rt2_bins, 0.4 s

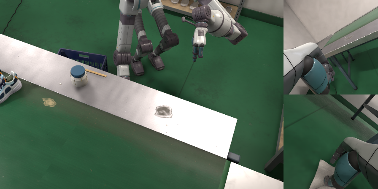R 738 -481 29, -1 0 -100, 67 -74 -1, 28, tips 21 25 153, 22 91 155, 9 55 93. L 760 -61 843, 36 -16 -92, -85 36 -39, 0, tips 30 -54 100, 26 -60 154, 8 -54 93. Camera 1678 -797 1997, -55 25 -80, 37 93 4

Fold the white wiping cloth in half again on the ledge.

0 128 128 120 128 128 128 196 128 128 128 128 128 128 128 128 128 128 128 128 128 128 128 255 128 128 128 128 128 128 128 128 128
